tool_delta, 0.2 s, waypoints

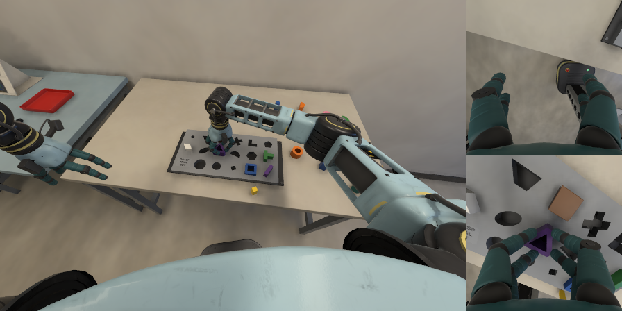R -51 513 378, -5 100 0, 92 5 39, 20, tips 20 -18 130, 19 18 131, -19 18 130, -19 -17 130. L -435 397 201, 0 100 0, 99 0 13, 112, tips 19 66 131, 19 -66 131, -19 -66 131, -19 66 131. Base. Camera 561, 0 83 55, 100 0 0

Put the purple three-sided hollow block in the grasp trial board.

R500500506500500500484t498508498i500486494m500488496r500513495 L500500500500500500500 B500500500
